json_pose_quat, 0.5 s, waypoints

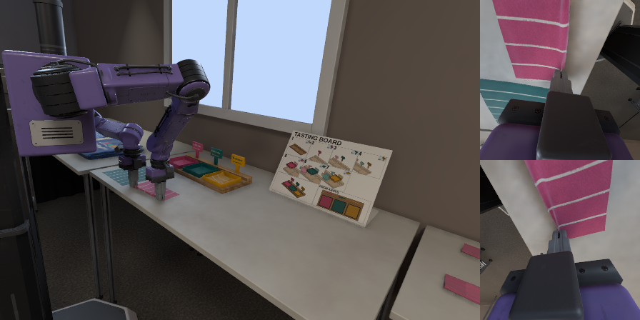R 340 -8 16, 0 0 -100, 96 29 0, 2. L 270 152 20, 0 0 -100, -96 -29 0, 2. Base. Camera 87 -960 473, 51 81 -29, 85 -51 8
{"right": {"position": [0.340, -0.008, 0.016], "rotation": [0.000, -0.594, -0.804, 0.002], "gripper": 0.002}, "left": {"position": [0.270, 0.152, 0.020], "rotation": [0.001, 0.804, -0.595, 0.000], "gripper": 0.002}, "base": [0.000, 0.000, 0.000]}

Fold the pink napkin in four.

{"right": {"rotation": [0.004, -0.594, -0.804, 0.008], "gripper": 0.000}, "left": {"position": [0.271, 0.152, 0.020], "rotation": [-0.001, 0.803, -0.596, 0.003]}, "base": [0.000, 0.000, 0.001]}
